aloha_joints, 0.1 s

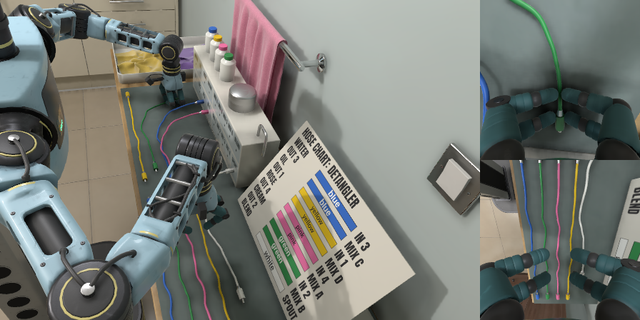R joints 77 76 -79 131 86 -91 55, 362 -261 907, 0 0 -100, 100 0 0, 24, tips 19 -20 109, 19 20 109, -19 20 109, -19 -20 109. L joints 40 66 -54 99 71 -84 -54, 443 360 786, -2 1 -100, -14 99 1, 3, tips 19 9 109, 19 -10 109, -19 -13 110, -19 13 110. Torso joints 655. Base. Camera 224 -723 1590, 31 65 -69, 93 -34 10
[0.706, 1.157, -0.938, 1.735, 1.234, -1.461, -0.940, 0.02, 0.019, 0.009, 0.109, 0.019, -0.010, 0.109, -0.019, -0.013, 0.110, -0.019, 0.013, 0.110, 1.340, 1.321, -1.382, 2.292, 1.501, -1.581, 0.966, 0.22, 0.019, -0.020, 0.109, 0.019, 0.020, 0.109, -0.019, 0.020, 0.109, -0.019, -0.020, 0.109, 0.655, 0.000, 0.000, 0.000]

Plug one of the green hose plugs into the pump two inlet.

[0.706, 1.155, -0.940, 1.733, 1.234, -1.461, -0.941, 0.00, 0.019, 0.004, 0.109, 0.019, -0.005, 0.109, -0.019, -0.014, 0.109, -0.019, 0.014, 0.109, 1.340, 1.321, -1.382, 2.292, 1.501, -1.581, 0.966, 0.22, 0.019, -0.020, 0.109, 0.019, 0.021, 0.109, -0.019, 0.021, 0.109, -0.019, -0.021, 0.109, 0.655, 0.000, 0.000, 0.000]
